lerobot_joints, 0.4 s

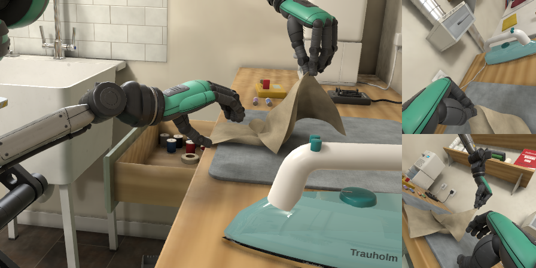R joints 29 33 -42 115 -164 27 -156, 533 17 246, 54 44 -72, 55 46 70, 47, tips 15 16 125, 21 78 125, 4 78 125, -12 79 122, -28 80 109. L joints 117 32 -119 66 -47 35 153, 691 119 342, 15 -13 -98, -71 67 -20, 0, tips 17 -40 125, 16 -53 126, 5 -43 124, -13 -47 122, -28 -49 109. Torso joints 245. Camera 607 -720 471, -13 94 -31, 99 15 3
{"right_j1.pos": 29.1, "right_j2.pos": 33.3, "right_j3.pos": -42.4, "right_j4.pos": 115.3, "right_j5.pos": -164.1, "right_j6.pos": 26.9, "right_j7.pos": -155.8, "right_grip.pos": 49, "right_thumb_x.pos": 15.2, "right_thumb_y.pos": 15.9, "right_thumb_z.pos": 124.5, "right_index_x.pos": 20.8, "right_index_y.pos": 77.9, "right_index_z.pos": 125.5, "right_middle_x.pos": 4.1, "right_middle_y.pos": 78.2, "right_middle_z.pos": 125.2, "right_ring_x.pos": -12.2, "right_ring_y.pos": 78.7, "right_ring_z.pos": 121.8, "right_little_x.pos": -27.8, "right_little_y.pos": 80.4, "right_little_z.pos": 108.9, "left_j1.pos": 117.2, "left_j2.pos": 31.6, "left_j3.pos": -119.3, "left_j4.pos": 65.6, "left_j5.pos": -47.1, "left_j6.pos": 35.5, "left_j7.pos": 152.9, "left_grip.pos": 0, "left_thumb_x.pos": 17.1, "left_thumb_y.pos": -40.5, "left_thumb_z.pos": 125.2, "left_index_x.pos": 16.4, "left_index_y.pos": -53.0, "left_index_z.pos": 126.0, "left_middle_x.pos": 4.6, "left_middle_y.pos": -43.0, "left_middle_z.pos": 123.6, "left_ring_x.pos": -12.7, "left_ring_y.pos": -46.7, "left_ring_z.pos": 121.9, "left_little_x.pos": -27.8, "left_little_y.pos": -49.1, "left_little_z.pos": 109.4, "t1.pos": 244.8}

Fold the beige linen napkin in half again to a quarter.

{"right_j1.pos": 32.4, "right_j2.pos": 30.6, "right_j3.pos": -40.0, "right_j4.pos": 113.4, "right_j5.pos": -158.3, "right_j6.pos": 34.1, "right_j7.pos": -150.5, "right_grip.pos": 49, "right_thumb_x.pos": 15.2, "right_thumb_y.pos": 15.4, "right_thumb_z.pos": 124.5, "right_index_x.pos": 20.8, "right_index_y.pos": 78.1, "right_index_z.pos": 125.5, "right_middle_x.pos": 3.6, "right_middle_y.pos": 78.0, "right_middle_z.pos": 125.2, "right_ring_x.pos": -12.2, "right_ring_y.pos": 78.6, "right_ring_z.pos": 121.8, "right_little_x.pos": -27.8, "right_little_y.pos": 80.4, "right_little_z.pos": 108.9, "left_j1.pos": 117.2, "left_j2.pos": 31.6, "left_j3.pos": -119.3, "left_j4.pos": 65.5, "left_j5.pos": -47.1, "left_j6.pos": 35.5, "left_j7.pos": 152.9, "left_grip.pos": 1, "left_thumb_x.pos": 17.6, "left_thumb_y.pos": -65.5, "left_thumb_z.pos": 114.4, "left_index_x.pos": 19.9, "left_index_y.pos": -35.3, "left_index_z.pos": 119.5, "left_middle_x.pos": 5.1, "left_middle_y.pos": -41.3, "left_middle_z.pos": 121.8, "left_ring_x.pos": -12.7, "left_ring_y.pos": -47.7, "left_ring_z.pos": 122.0, "left_little_x.pos": -27.8, "left_little_y.pos": -49.1, "left_little_z.pos": 109.4, "t1.pos": 244.8}
